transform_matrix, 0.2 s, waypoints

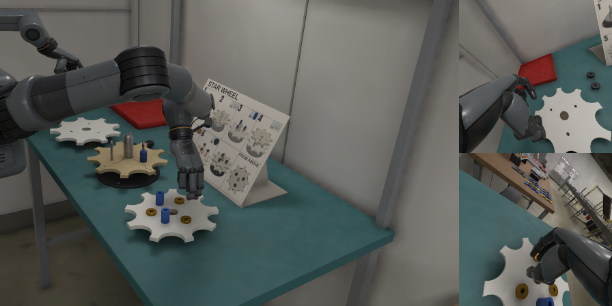R 457 -348 957, -1 0 -100, -38 -92 1, 22, tips 17 28 124, 25 66 125, 6 67 124, -13 40 67. L 466 339 1068, 4 -13 -99, -97 -25 -1, 21, tips 17 -20 108, 26 -72 109, 6 -44 75, -13 -41 67. Base. Camera -220 -1127 1539, 66 63 -41, 72 -69 9
right matrix: 0.925 -0.380 -0.007 0.457 -0.380 -0.925 -0.003 -0.348 -0.005 0.005 -1.000 0.957; gripper: 0.022; thumb: 0.017 0.028 0.124; index: 0.025 0.066 0.125; middle: 0.006 0.067 0.124; ring: -0.013 0.040 0.067
left matrix: 0.247 -0.968 0.042 0.466 -0.959 -0.250 -0.135 0.339 0.141 -0.007 -0.990 1.068; gripper: 0.021; thumb: 0.017 -0.020 0.108; index: 0.026 -0.072 0.109; middle: 0.006 -0.044 0.075; ring: -0.013 -0.041 0.067
base: 0.000 0.000 0.000

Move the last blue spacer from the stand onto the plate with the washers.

right matrix: 0.906 -0.424 -0.006 0.463 -0.424 -0.906 -0.002 -0.309 -0.005 0.004 -1.000 1.000; gripper: 0.030; thumb: 0.017 0.023 0.124; index: 0.025 0.070 0.125; middle: 0.006 0.070 0.124; ring: -0.013 0.041 0.067
left matrix: 0.247 -0.968 0.042 0.467 -0.959 -0.250 -0.135 0.339 0.141 -0.007 -0.990 1.067; thumb: 0.017 -0.021 0.108; middle: 0.006 -0.044 0.074
